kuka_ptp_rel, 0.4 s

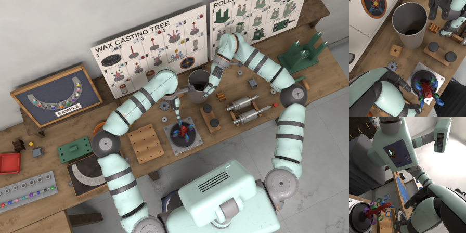R joints 95 56 -73 69 -60 118 31, 502 -127 232, -14 48 -86, -75 52 41, 18, tips 13 19 104, 13 61 106, 5 37 62. L joints 111 36 -80 78 155 -114 98, 458 1 201, -76 2 -65, -64 9 76, 18, tips 13 -18 104, 13 -61 106, 6 -36 62. Torso joints 198. Base. Camera 134 118 1337, 27 -9 -96, -31 -95 0

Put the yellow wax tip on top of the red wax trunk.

R: PTP_REL {A1 -0.11, A2 0.12, A3 -0.06, A4 -0.21, A5 -0.10, A6 0.36, A7 -0.49}
R: GRIP(17.7)
L: PTP_REL {A1 0.06, A2 -0.38, A3 -0.09, A4 -0.46, A5 0.05, A6 -0.13, A7 0.00}
L: GRIP(17.9)
SET_base({forward 0.1, left -0.2, turn_left 0.04})
